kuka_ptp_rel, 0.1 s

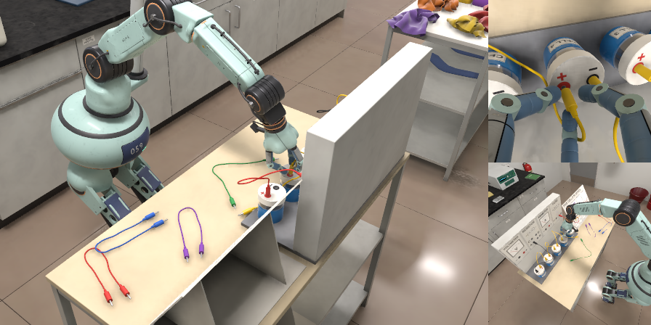R joints 12 35 70 23 54 -69, 635 -63 130, 25 23 -94, 66 67 34, 23, tips 0 -19 146, 17 10 147, -16 10 147. Torso joints 205. Base. Camera 1028 -1092 984, -37 70 -61, 88 48 2

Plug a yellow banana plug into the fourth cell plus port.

PTP_REL {A1 -0.03, A2 -0.02, A3 0.20, A4 0.04, A5 -0.19, A6 -0.06}
GRIP(13.9)
SET_thumb({thumb_x 0.0, thumb_y 1.6, thumb_z 0.0})
SET_index({index_x -1.1, index_y -0.5, index_z 0.5})
SET_middle({middle_x 1.2, middle_y -1.1, middle_z 0.0})
